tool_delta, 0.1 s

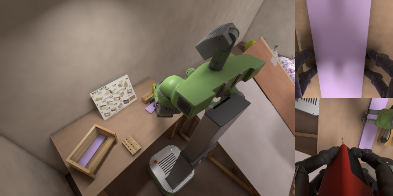R 331 876 881, -10 98 18, -82 -18 54, 18, tips 21 -16 144, 18 18 146, -18 16 145, -18 -16 145. L 130 1143 952, 0 100 0, 70 0 -72, 100, tips 19 51 147, 18 -65 147, -18 -57 147, -18 45 147. Base. Camera 1158, 3 74 68, 100 -3 0

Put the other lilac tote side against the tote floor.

R500500499500500500485t497533480i501450463m501454465r501547465 L500500500500500500494t500493500i500500500m500499500r500501500 B500500500
